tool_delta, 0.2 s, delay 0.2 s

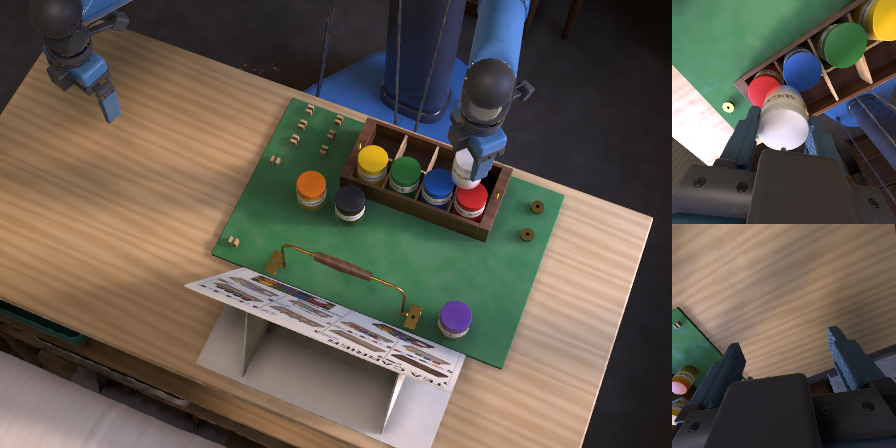R -412 1381 896, 0 100 0, -76 0 65, 94. L 222 1436 806, -1 100 0, -42 0 91, 51. Base. Camera 1614, 0 90 43, 100 0 0

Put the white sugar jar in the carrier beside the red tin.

R500500500 L455513522500499491489 B500500500
